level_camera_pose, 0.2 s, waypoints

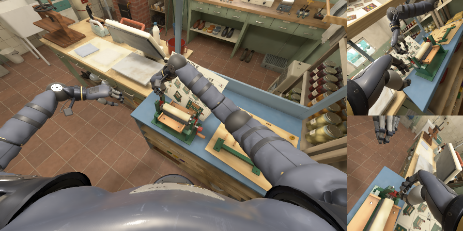R -73 496 446, 4 100 -3, -83 5 56, 8, tips 15 34 124, 24 55 126, 6 59 124, -10 43 56, -22 42 51. L -275 496 379, 41 90 15, -84 43 -32, 20, tips 15 -30 125, 24 -64 126, 7 -64 126, -10 -40 66, -22 -39 59. Base. Camera 746, 0 85 52, 100 0 0
R482624362504600497417505556008t500500500i500500500m500500500r500500500l500500500 L431624345541590515416543468020t500500500i500500500m500500500r500500500l500500500 B500500500

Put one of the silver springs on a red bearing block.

R480629363502600498416503554000t502511496i498493498m500495498 L432624345541590515416543468020t500501500r500500499
